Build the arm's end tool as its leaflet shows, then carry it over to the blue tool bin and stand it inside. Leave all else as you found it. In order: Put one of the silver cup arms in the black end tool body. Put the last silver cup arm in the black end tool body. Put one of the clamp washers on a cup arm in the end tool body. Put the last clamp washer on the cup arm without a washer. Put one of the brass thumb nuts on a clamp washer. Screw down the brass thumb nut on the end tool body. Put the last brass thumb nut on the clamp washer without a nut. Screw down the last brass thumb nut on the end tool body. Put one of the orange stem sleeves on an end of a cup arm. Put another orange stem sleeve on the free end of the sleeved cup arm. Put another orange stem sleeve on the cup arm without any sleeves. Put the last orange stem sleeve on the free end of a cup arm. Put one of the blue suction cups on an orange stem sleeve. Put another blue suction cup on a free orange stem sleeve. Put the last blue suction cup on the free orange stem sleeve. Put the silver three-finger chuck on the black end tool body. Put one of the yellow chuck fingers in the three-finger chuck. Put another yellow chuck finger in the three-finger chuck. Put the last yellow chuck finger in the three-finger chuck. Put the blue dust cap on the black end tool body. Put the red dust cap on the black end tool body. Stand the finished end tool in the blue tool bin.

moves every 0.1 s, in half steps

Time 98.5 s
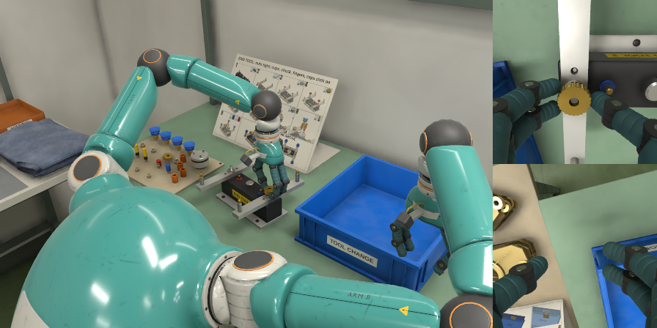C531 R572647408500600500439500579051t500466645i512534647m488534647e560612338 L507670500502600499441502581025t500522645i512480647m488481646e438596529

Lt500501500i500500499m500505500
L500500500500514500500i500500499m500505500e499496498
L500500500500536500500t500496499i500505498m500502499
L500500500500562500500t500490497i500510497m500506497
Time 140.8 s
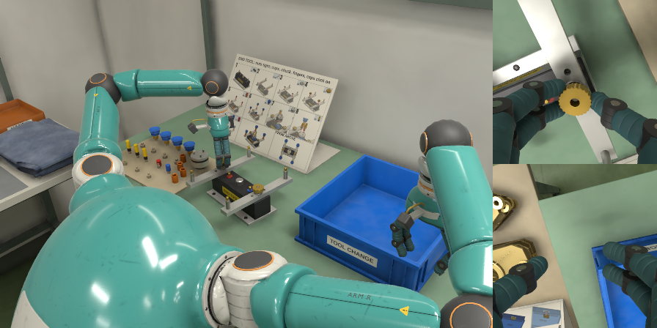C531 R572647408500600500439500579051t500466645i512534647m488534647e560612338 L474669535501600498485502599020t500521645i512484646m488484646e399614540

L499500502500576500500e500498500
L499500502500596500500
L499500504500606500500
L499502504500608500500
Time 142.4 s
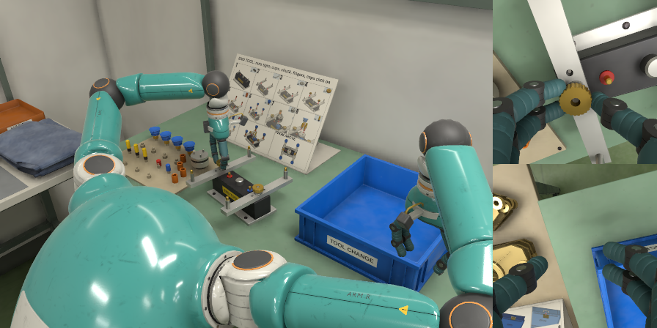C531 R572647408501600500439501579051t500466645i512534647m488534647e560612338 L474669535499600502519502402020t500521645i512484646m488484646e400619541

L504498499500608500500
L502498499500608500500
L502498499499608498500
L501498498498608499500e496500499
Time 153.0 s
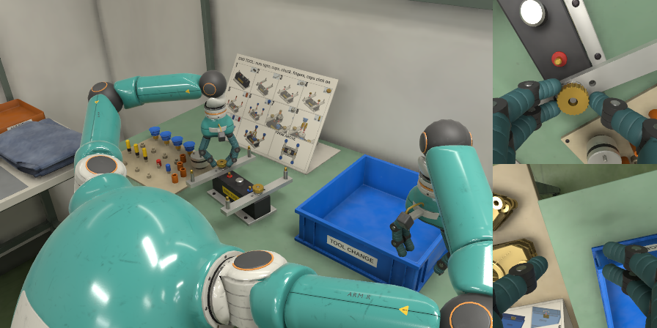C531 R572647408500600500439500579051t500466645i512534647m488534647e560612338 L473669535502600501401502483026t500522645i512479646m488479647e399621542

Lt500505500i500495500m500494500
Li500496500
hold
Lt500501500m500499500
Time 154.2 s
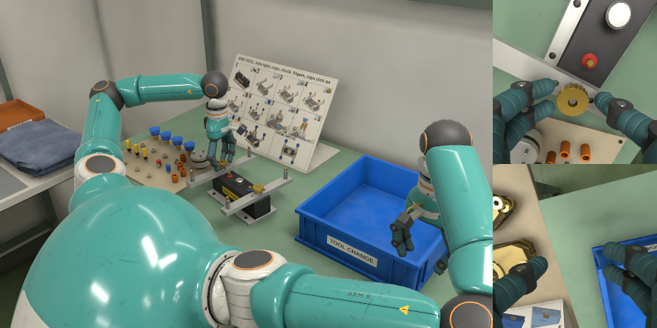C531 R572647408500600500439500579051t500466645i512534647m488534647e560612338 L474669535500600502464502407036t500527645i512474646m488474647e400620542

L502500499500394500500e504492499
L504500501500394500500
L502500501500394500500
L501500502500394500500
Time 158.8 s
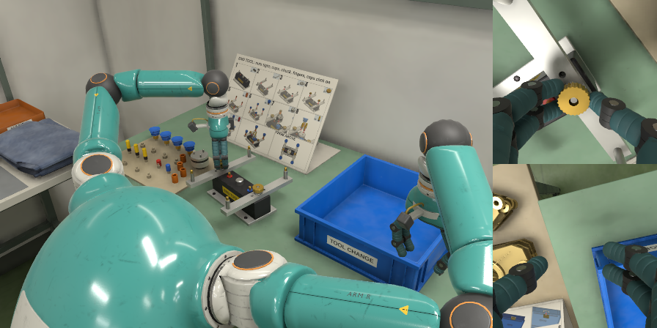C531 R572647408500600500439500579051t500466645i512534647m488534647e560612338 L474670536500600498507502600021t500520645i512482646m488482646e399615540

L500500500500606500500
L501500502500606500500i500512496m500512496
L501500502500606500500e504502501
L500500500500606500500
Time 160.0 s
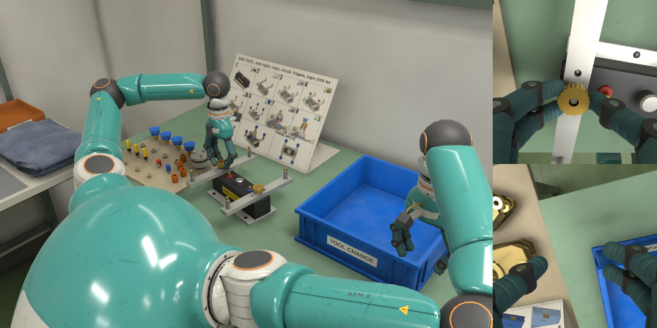C531 R572647408500600500439500579051t500466645i512534647m488534647e560612338 L474670535499600501563502422020t500520645i512482646m488482646e401619542

L500500500500608500500
L500500500500606500500
L500500500500606500500
L500500500500606500500
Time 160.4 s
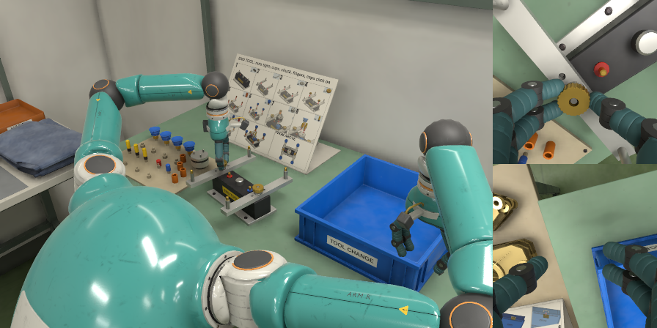C531 R572647408500600500439500579051t500466645i512534647m488534647e560612338 L474670535500600502487502401020t500520645i512482646m488482646e400620542

L502500499500606500500e494500500
L502498499500606500500
L500498500500604500500
L500500500500602500500
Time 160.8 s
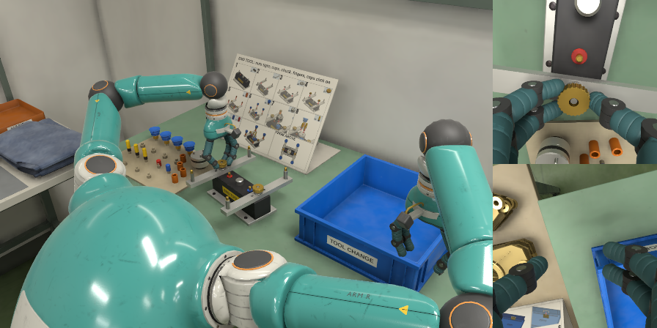C531 R572647408501600500439500579051t500466645i512534647m488534647e560612338 L474670535501600502421502439020t500520645i512483646m488482646e399621542

L502500499500586500500
L502500499500564500500
L502500499500536500500
hold
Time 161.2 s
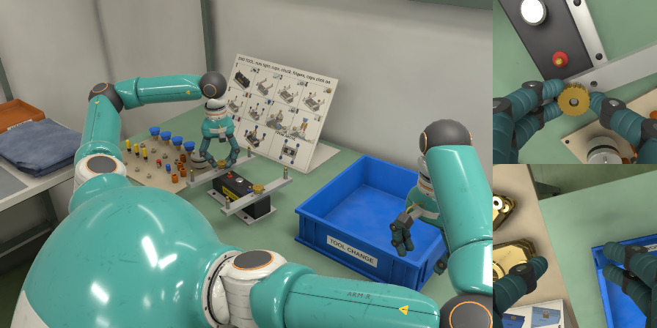C531 R572647408501600500439500579051t500466645i512534647m488534647e560612338 L474670535502600501401502484020t500520645i512483646m488483646e399622542

hold
Lt500488496i500509497m500509497
Lt500496499i500503499m500503499
Lt500501500i500499500m500499500
Lt500502500i500498500m500498500
Lt500502500i500497500m500497500
Lt500503500i500496500m500496500
Lt500505500i500494500m500494500
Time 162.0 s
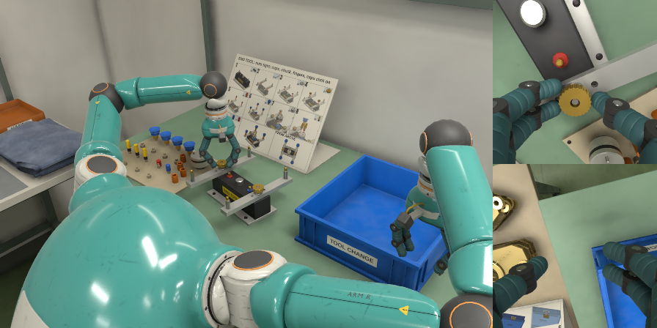C531 R572647408500600500439500579051t500466645i512534647m488534647e560612338 L474670535502600501401502484027t500524645i512480646m488480647e399622542

Li500495500
Lt500501500
hold
L498500501500496500500i500499500m500499500
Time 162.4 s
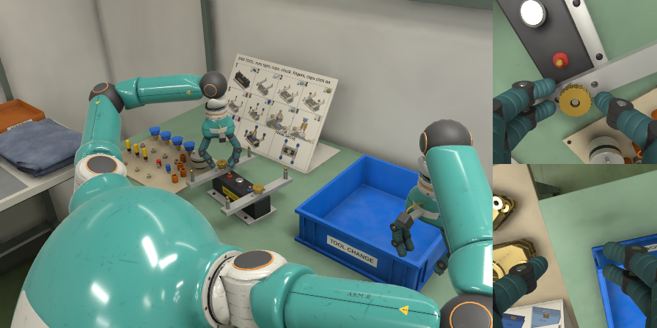C531 R572647408500600500439500579051t500466645i512534647m488534647e560612338 L474670535502600501401502484035t500527645i512475646m488475647e399622542

L498500501500476500500
L500500500500450500500e499490498
L502500499500424500500
L502500499500404500500
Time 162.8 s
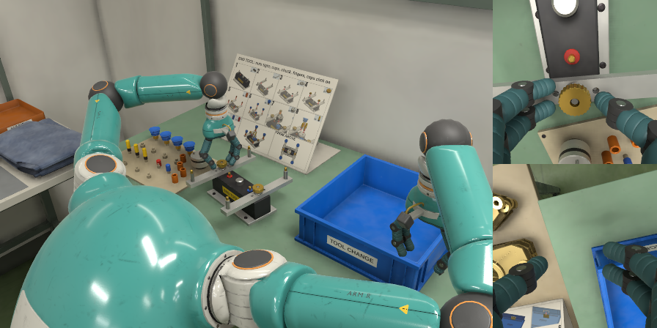C531 R572647408500600500439500579051t500466645i512534647m488534647e560612338 L474670535501600502418502443036t500527645i512474646m488474647e399621542

L500502500498396501500
L500500500500394500500
L502498499500394500500e504492499
L504498499500394500500
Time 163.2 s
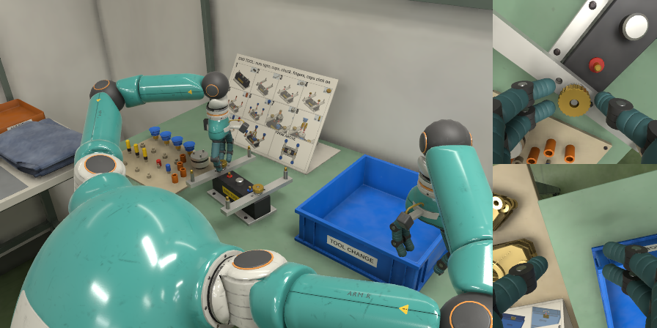C531 R572647408500600500439501579051t500466645i512534647m488534647e560612338 L474670535500600502483502401036t500527645i512474646m488474647e400620542

L502500499500394500500
L500500500500394500500e504494499
L500498500500394500500
L500498500500394500500
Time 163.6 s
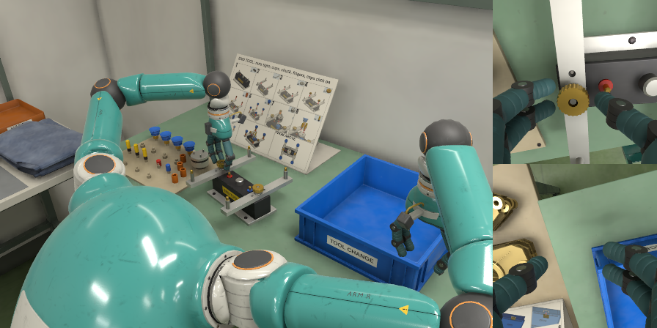C531 R572647408500600500439500579051t500466645i512534647m488534647e560612338 L474670535499600501559502419036t500527645i512474646m488474647e401619542

L502500499500394500500e499490498
L502500499500394500500
L501500502500394500500
L501502502500394500500
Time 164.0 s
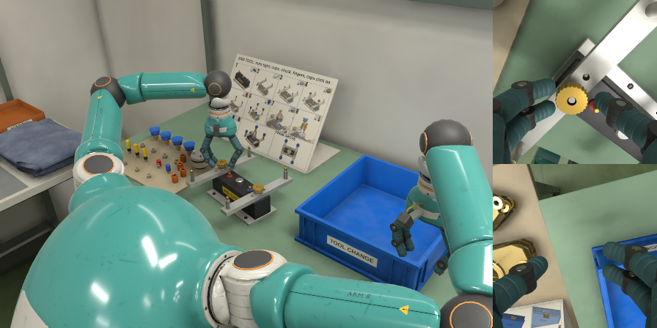C531 R572647408500600500439500579051t500466645i512534647m488534647e560612338 L474670535498600500599502486036t500527645i512474646m488474647e401617541

L501502502500394500500
L501500502500394500500e495490497
L501500502500394500500
L500500500500394500500
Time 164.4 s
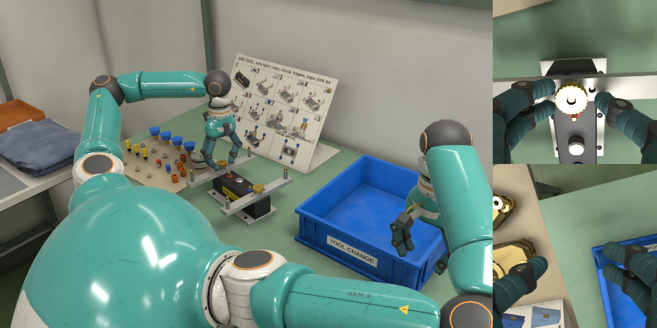C531 R572647408500600500439500579051t500466645i512534647m488534647e560612338 L475670535499600499579502561036t500527645i512474646m488474647e401616541

L498500501500394500500
L498500501500394500500
L498500501500394500500e497492497
L498502501500394500500
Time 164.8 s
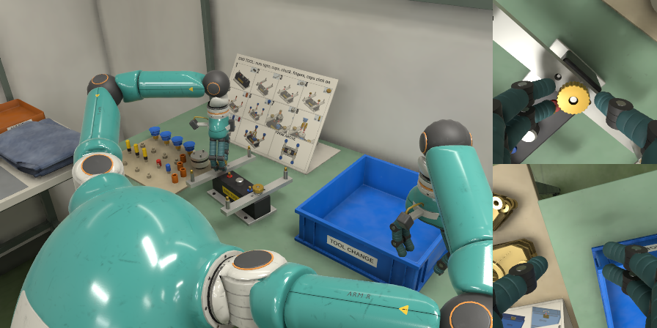C531 R572647408500600500439500579051t500466645i512534647m488534647e560612338 L474670536500600498512502599036t500527645i512474646m488474647e400615540

L500500500500394500500
L500500500500394500500e497490497
L500498500500396500500
L500498500500400500500
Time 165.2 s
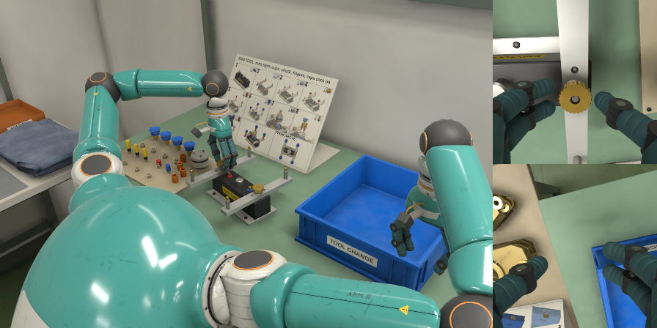C531 R572647408501600500439500579051t500466645i512534647m488534647e560612338 L474670536501600499438502578036t500527645i512474646m488474647e399614540

L498498501500414500500
L498498501500436500500
L500500500500464500500
hold
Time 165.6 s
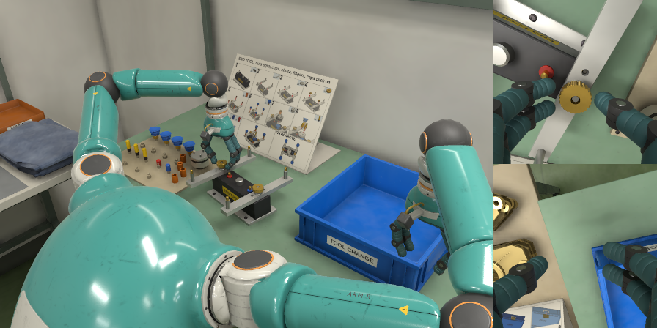C531 R572647408500600500439500579051t500466645i512534647m488534647e560612338 L474670536502600500412501548036t500527645i512474646m488474647e399613540

hold
hold
L498500499
L496500499
hold
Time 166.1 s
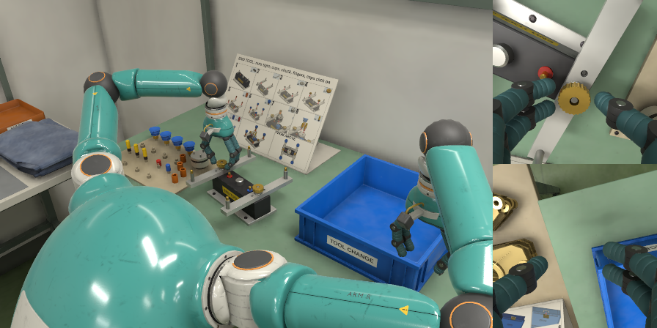C531 R572647408500600500439500579051t500466645i512534647m488534647e560612338 L474670535502600500412501548036t500527645i512474646m488474647e398613540

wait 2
Lt500495500i500505500m500505500
hold
Lt500495500m500505500
Lt500495500i500505500m500505500
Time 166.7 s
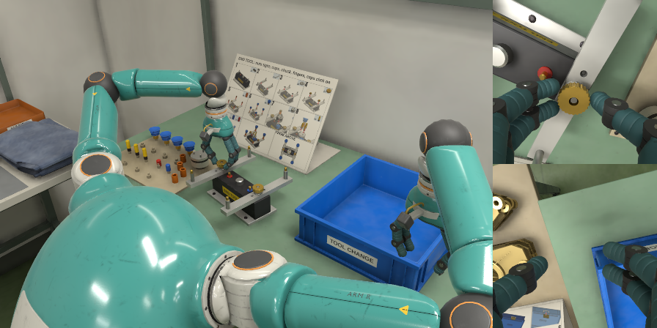C531 R572647408500600500439500579051t500466645i512534647m488534647e560612338 L474670535502600500412501548027t500522645i512479646m488479647e398613540

Lt500495500m500505500
Lt500501500i500504500m500505500
Lt500497499i500502499m500502499
Lt500490497i500506498m500506498
Lt500483494i500510496m500510496
Lt500483493i500511496m500512496
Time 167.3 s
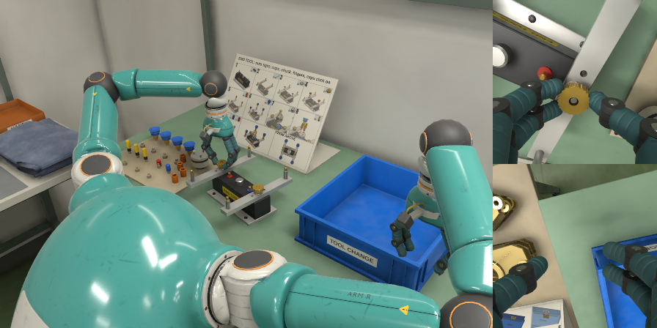C531 R572647408500600500439500579051t500466645i512534647m488534647e560612338 L474670536501600500412501548021t500520646i512482646m488482647e398613540

L499500498500514500500t500483493i500512496
L499500498500536500500m500513495
L499500498498562501500e500498500
L502500499498588501500
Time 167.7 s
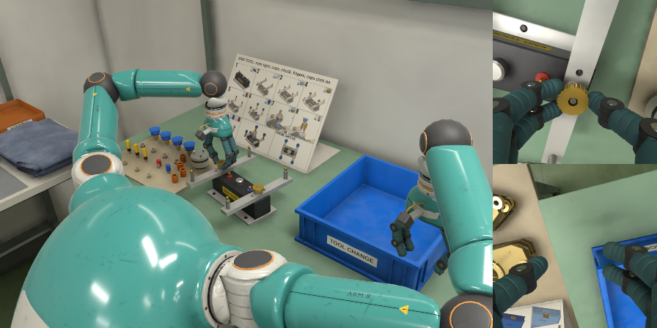C531 R572647408500600500439500579051t500466645i512534647m488534647e560612338 L474670536501600499428502569020t500519645i512482646m488482646e398613540

L502500499500602500500
L502500499500606500500
L500500500500608500500
L500498500500606500500e504502501
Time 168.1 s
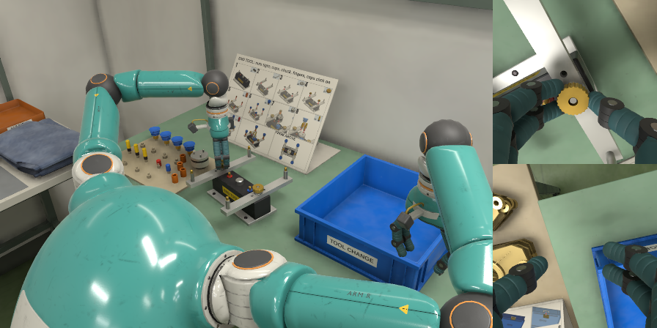C531 R572647408500600500439500579051t500466645i512534647m488534647e560612338 L474670536500600498487502599020t500519645i512482646m488482646e399615540

L500498500500606500500
L500500500500606500500
L499500498500606500500
L499500498500606500500e502502501
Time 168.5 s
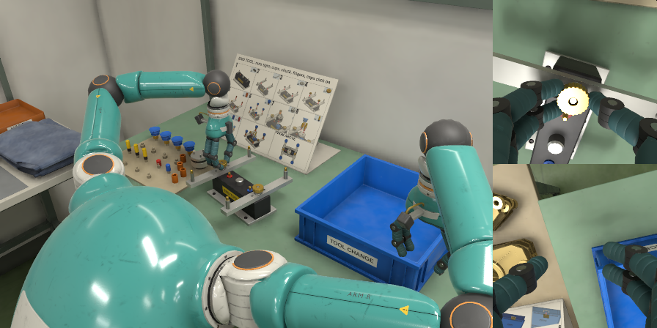C531 R572647408500600500439500579051t500466645i512534647m488534647e560612338 L474670536499600498570502572020t500519645i512482646m488482646e400616541

L499500498500606500500
L498498499500606500500
L498498499500606500500
L499500498500606500500e500500500
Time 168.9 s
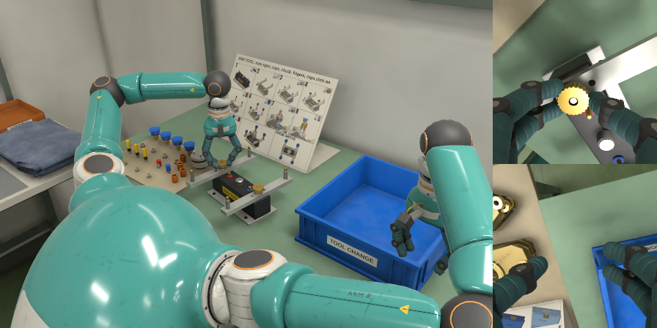C531 R572647408500600500439500579051t500466645i512534647m488534647e560612338 L474670535498600500600502500020t500519645i512482646m488482646e401618541

L498500499500606500500
L498498499500606500500
L498498499500606500500
L498498499500606500500
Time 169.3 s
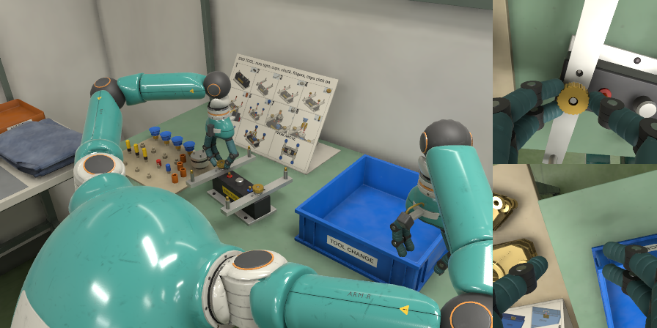C531 R572647408500600500439500579051t500466645i512534647m488534647e560612338 L474670535498600501570502429020t500519645i512482646m488482646e401618541

L498500499500606500500e496500499
L500500500500606500500
L498498501500606500500
L498500499500606500500
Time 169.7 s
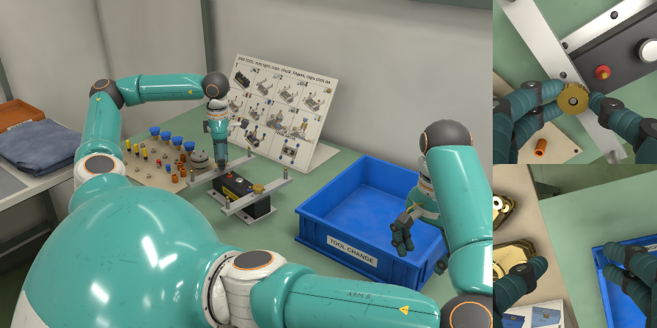C531 R572647408500600500439500579051t500466645i512534647m488534647e560612338 L474670535500600502498502400020t500519645i512482646m488482646e400619542

L498500499500606500500
L496500501500606500500e496502499
L496500501500604500500
L498500501500604500500
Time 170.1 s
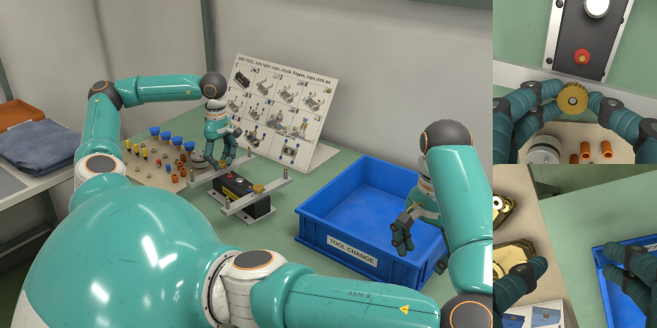C531 R572647408500600500439500579051t500466645i512534647m488534647e560612338 L473670535501600502427502431020t500519645i512482646m488482646e399621542

L498500501500594500500
L498498501500576500500e502502499
L498498501501550502500
L500498500501522502500
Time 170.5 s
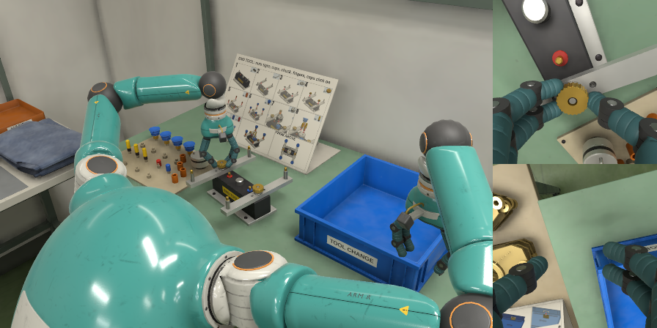C531 R572647408500600500439500579051t500466645i512534647m488534647e560612338 L473670535502600501402502481020t500519645i512481646m488482646e398622542

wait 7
Lt500492497i500507498m500506498
Lt500499500i500501500m500501500
Lt500501500i500499500m500499500
Lt500502500i500497500m500497500
Lt500503500i500496500m500496500
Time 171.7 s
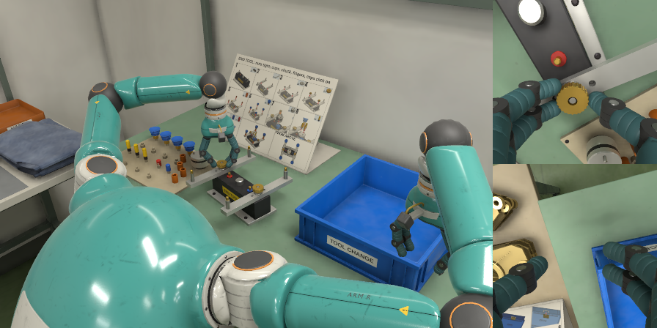C531 R572647408500600500439500579051t500466645i512534647m488534647e560612338 L473670535501600501401502483024t500521646i512480647m488480647e399622542

Lt500507500i500493500m500493500
hold
Li500497500
hold
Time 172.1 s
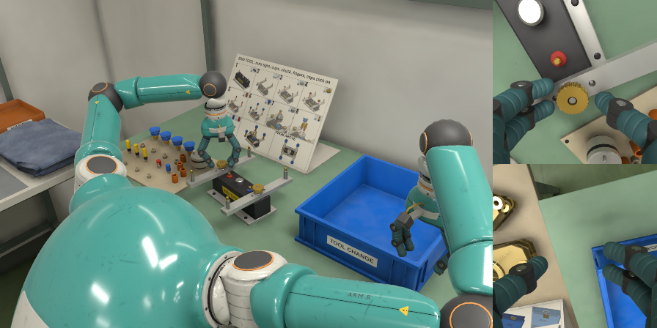C531 R572647408500600500439500579051t500466645i512534647m488534647e560612338 L473670535501600501401502483037t500528646i512473647m488473647e399622542

Lt500501500
L500500500500488500500
L500500500500464500500
L499500498500436500500
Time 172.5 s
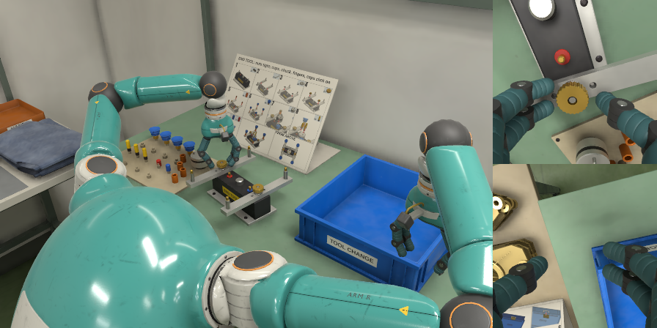C531 R572647408500600500439500579051t500466645i512534647m488534647e560612338 L473670535501600501404502471038t500528646i512473647m488473647e399622542

L501500498500414500500e498490499
L501500498500400500500
L504500499500394500500
L504502499500394500500
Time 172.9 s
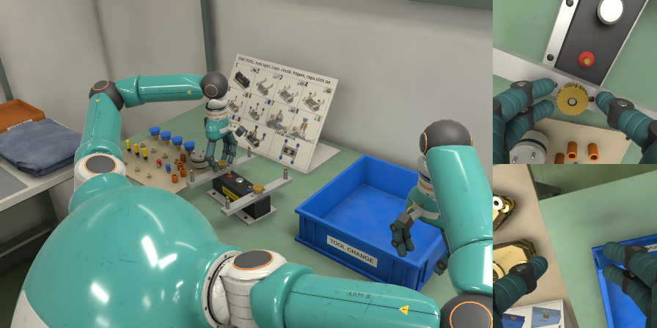C531 R572647408500600500439500579051t500466645i512534647m488534647e560612338 L474670535500600502455501410038t500528646i512473647m488473647e400620542

L502500499500394500500e502494499
L500500500500396500500
L502498501502394499500
L502500501500394500500e504494499
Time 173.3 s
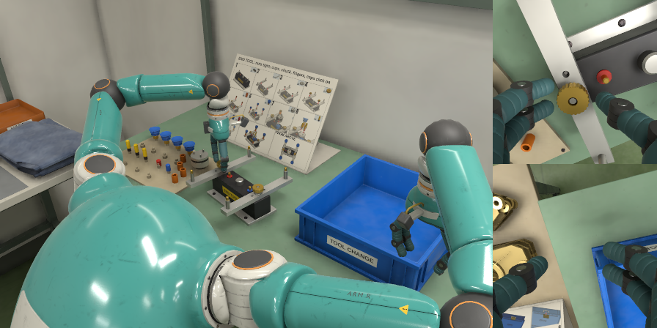C531 R572647408500600500439500579051t500466645i512534647m488534647e560612338 L474670535499600502533502406038t500528646i512473647m488473647e401619542

L502500501500394500500
L500500500500394500500
L501500502500394500500
L501502502500394500500e501490498
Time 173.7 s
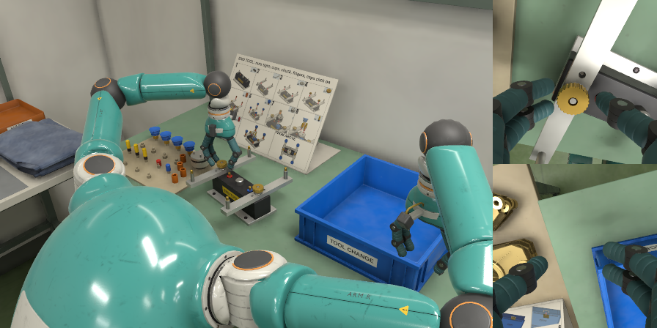C531 R572647408501600500439500579051t500466645i512534647m488534647e560612338 L474670535498600500590502457038t500528646i512473647m488473647e401618542

L501500502500394500500
L501498502502394499500
L501500502500394500500
L500500500500396500500
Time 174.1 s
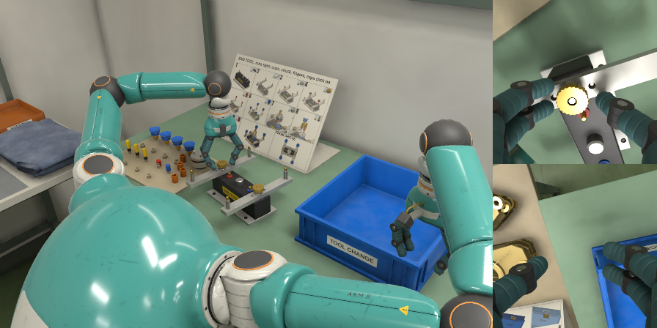C531 R572647408500600500439500579051t500466645i512534647m488534647e560612338 L474670536499600499594502535038t500528646i512473647m488473647e401617541

L500500500500396500500e495490497
L500500500500394500500
L498498501500394500500
L498500501500394500500
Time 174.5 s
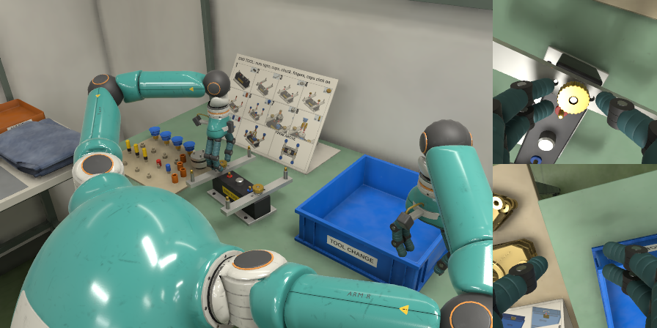C531 R572647408500600500439500579051t500466645i512534647m488534647e560612338 L474670536500600498541502591038t500528646i512473647m488473647e400616541

L499500502500394500500
L498500501500396500500e493490496
L498500499500396500500
L498500499500394500500
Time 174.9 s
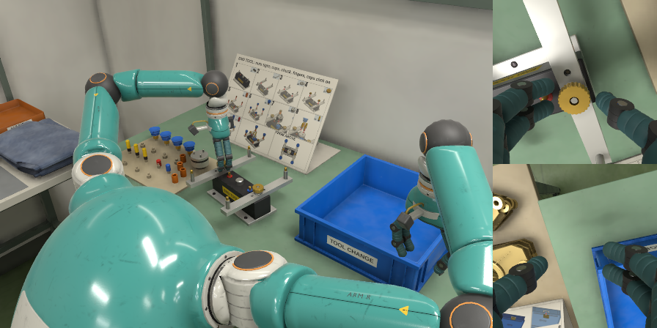C531 R572647408500600500439500579051t500466645i512534647m488534647e560612338 L474670535501600499463502593038t500528646i512473647m488473647e399614540

L498500501500394500500
L498500501500406500500
L500500500500426500500e497490497
L500500500500452500500
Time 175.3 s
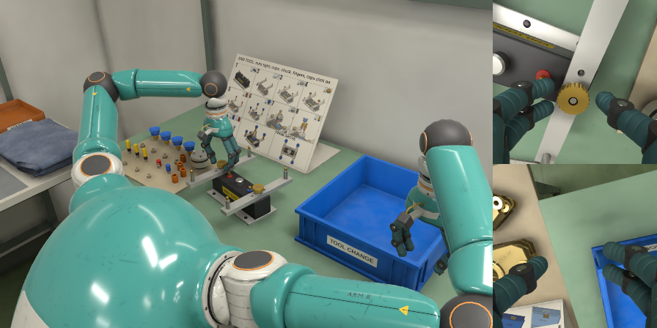C531 R572647408500600500439500579051t500466645i512534647m488534647e560612338 L474670536502600500415502553038t500528646i512473647m488473647e398613540

L500500500500478500500
L500500500
hold
hold
Lt500495500i500505500m500505500
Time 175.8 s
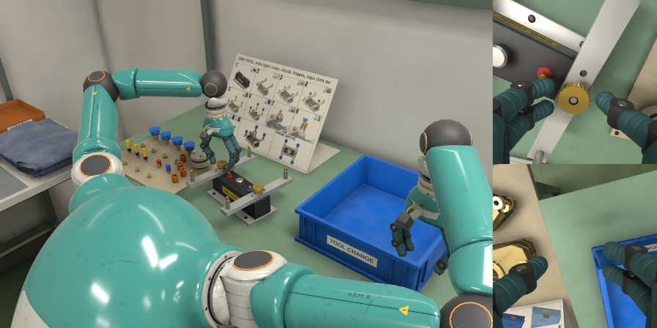C531 R572647408500600500439500579051t500466645i512534647m488534647e560612338 L474670536502600500413502549038t500528646i512473647m488473647e398613539

hold
Lt500495500i500505500m500505500
Lt500495500i500506500m500505500
Lt500495500i500505500m500505500
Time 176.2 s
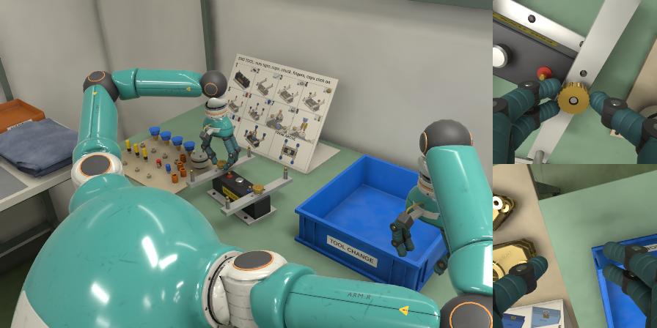C531 R572647408500600500439500579051t500466645i512534647m488534647e560612338 L474670536502600500413502549025t500522646i512480647m488479647e398613539

Lt500498500i500506500m500505500
Lt500500499i500501500m500505500
Lt500494498i500505498m500504499
Lt500482494i500513495m500511496
Lt500474488i500519492m500517492
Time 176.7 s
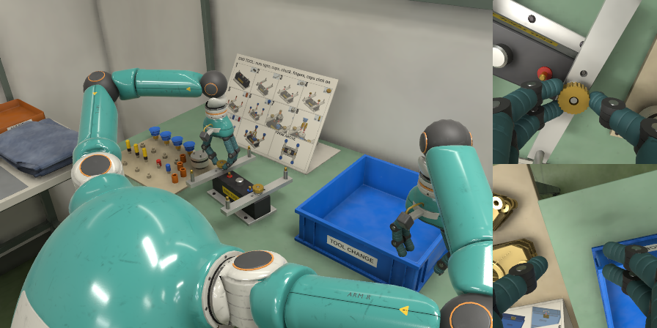C531 R572647408500600500439500579051t500466645i512534647m488534647e560612338 L474670536501600500413502549021t500520645i512482647m488483647e398613539

L500500500500514500500t500476489
L502500499500538500500t500476489i500519492m500517493
L502498499500564500500
L502498499500590500500
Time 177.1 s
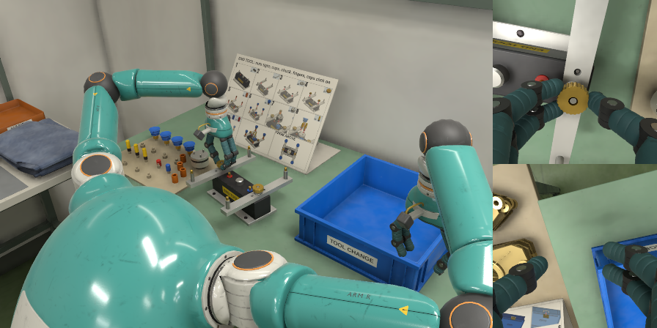C531 R572647408500600500439500579051t500466645i512534647m488534647e560612338 L474670536501600499429501570020t500519645i512482646m488483646e398613540

L502498501500604500500t500476489i500520492m500518493
L502498499500608500500t500474488i500521492m500519492e504500501
L502498499500610500500t500473487i500522491m500520492
L502500499500610500500
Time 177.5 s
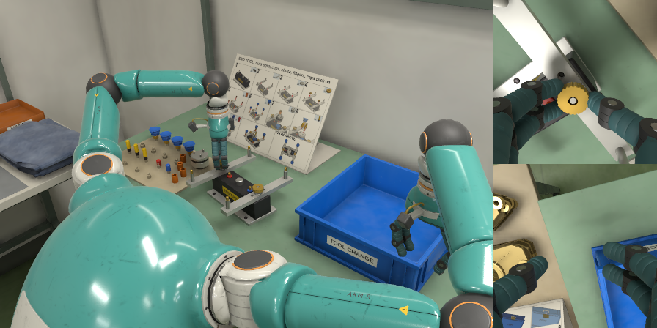C531 R572647408500600500439500579051t500466645i512534647m488534647e560612338 L474670536500600498511502599019t500519645i512482646m488483646e399614540

L502500499500608500500
L502498499500610500500
L501498498500610500500e504500501
L501500498500608500500
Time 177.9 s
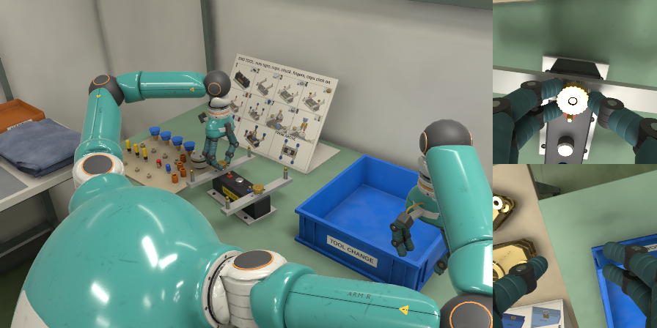C531 R572647408500600500439500579051t500466645i512534647m488534647e560612338 L474670535499600499580502560019t500519645i512482647m488483646e401616541

L501500498500596500500
L501500496500578500500
L501500496500564500500
L501500496500558500500
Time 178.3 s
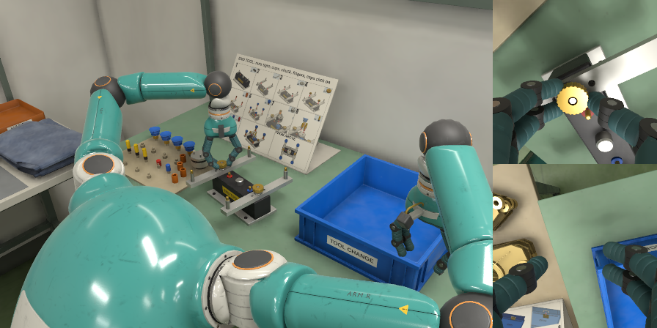C531 R572647408500600500439501579051t500466645i512534647m488534647e560612338 L474670535498600500600502507019t500519645i512482647m488483646e401617541

L501498496500556500500
L501498496500554500500
L501498496500554500500e502498499
L501498496500554500500
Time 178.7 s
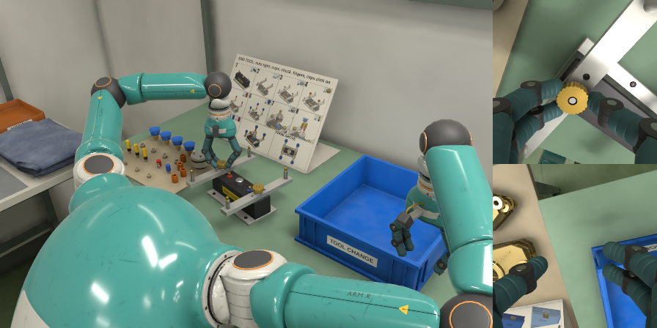C531 R572647408500600500439501579051t500466645i512534647m488534647e560612338 L474670535498600501594502466019t500518645i512481647m488483646e401618541

L501498496498556499500
L501498498498556499500
L501498498500554500500
L501498498500554500500
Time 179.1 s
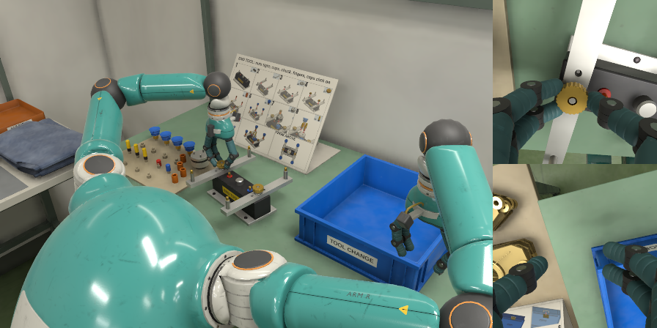C531 R572647408501600500439500579051t500466645i512534647m488534647e560612338 L474670535498600501573502431019t500518645i512481647m488482646e401619542

L499498498500554500500e498496499
L499498498500554500500t500475488i500523490m500521491
L499498498500556500500
L499498498499556498500
